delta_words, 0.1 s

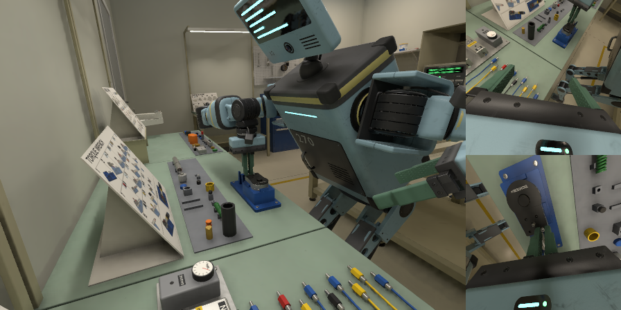R 36 285 757, 0 100 1, -97 0 -26, 7. L 254 173 352, -57 58 59, 72 0 69, 110. Base. Camera 368, -2 28 96, 100 6 0

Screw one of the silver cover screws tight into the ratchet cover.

R right 2 cw 23 close 7 L right 0
